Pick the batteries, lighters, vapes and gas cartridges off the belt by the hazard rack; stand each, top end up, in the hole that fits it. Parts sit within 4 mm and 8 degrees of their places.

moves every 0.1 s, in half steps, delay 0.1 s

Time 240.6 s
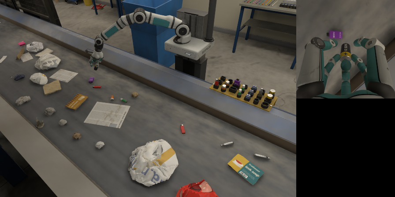C542 R360762672466594499574527562044t500454647i545485647m514518650r513483593l479492650e474656672

R584480435500484485500
R598478424502482481500
R604478420504480477500
R609478420504478476500
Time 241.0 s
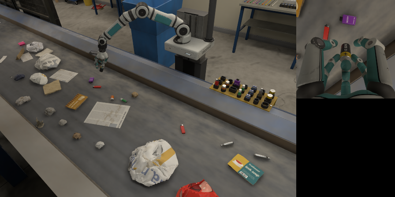C542 R378758657477597496568519571044t500453647i545485647m514518650r513483593l479491650e480644666

R611478421505480478500
R614478422505480480500
R615478425504480482500
R616478428505480485500
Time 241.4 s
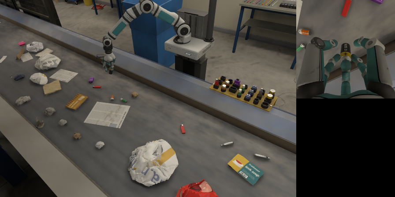C542 R399754642490599497560508580044t500453647i545485647m514518650r513483593l479491650e489633658

R616478428504480491500
R617478430502480495500
R619478431500480496500
R620480434499478497500
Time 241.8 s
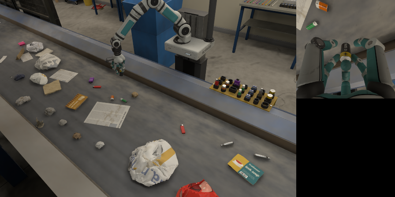C542 R427749624499600500545501589044t500453647i545485647m514518650r513483593l479491650e502622651

R621480436499478497500
R623480437499480497500
R622480439498480499500
R623478442498480499500
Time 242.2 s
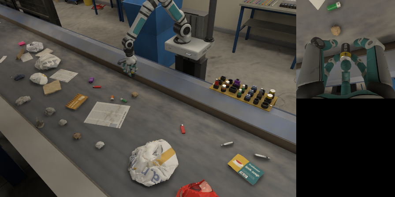C542 R453746610500600500531500595044t500453647i545485647m514518650r513483593l479491650e517613648

R622478444499480497500
R623480446501480498500
R623480446501480498500
R625480447499480497500
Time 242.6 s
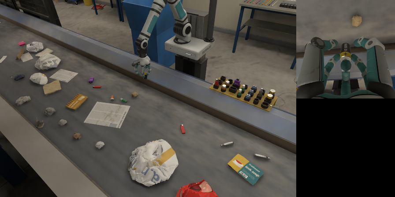C542 R480741597500600500516500599044t500453647i545485647m514518650r513483593l479491650e532607648

R626480450499480497500
R627480452499480497500
R626478454499480497500
R626478454499480497500
